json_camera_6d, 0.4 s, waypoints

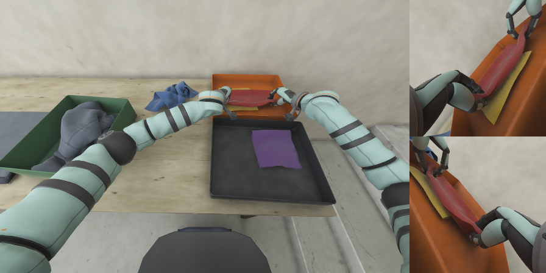R 292 -153 600, -15 16 97, -31 -94 11, 2, tips 14 34 103, 18 48 104, 3 48 104. L 93 -156 600, 17 17 97, -35 93 -11, 6, tips 13 -29 104, 18 -48 105, 3 -48 104. Base. Head 0 40. Camera 1238, 0 -56 -83
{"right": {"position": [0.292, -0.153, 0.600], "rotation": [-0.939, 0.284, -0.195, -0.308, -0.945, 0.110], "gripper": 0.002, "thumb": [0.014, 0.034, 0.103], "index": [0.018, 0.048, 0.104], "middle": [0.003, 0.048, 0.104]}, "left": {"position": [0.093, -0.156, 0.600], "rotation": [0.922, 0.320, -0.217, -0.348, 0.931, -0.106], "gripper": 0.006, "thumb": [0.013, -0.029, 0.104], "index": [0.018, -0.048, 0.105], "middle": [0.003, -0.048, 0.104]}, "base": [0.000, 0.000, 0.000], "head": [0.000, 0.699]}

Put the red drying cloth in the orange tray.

{"right": {"position": [0.293, -0.154, 0.598], "rotation": [-0.939, 0.284, -0.195, -0.308, -0.945, 0.110], "gripper": 0.022, "thumb": [0.013, 0.021, 0.104], "index": [0.018, 0.058, 0.105], "middle": [0.003, 0.058, 0.105]}, "left": {"position": [0.095, -0.157, 0.599], "rotation": [0.920, 0.321, -0.223, -0.350, 0.931, -0.105], "gripper": 0.021, "thumb": [0.013, -0.022, 0.105], "index": [0.018, -0.057, 0.106], "middle": [0.003, -0.058, 0.105]}, "base": [0.000, 0.000, 0.000], "head": [-0.001, 0.699]}
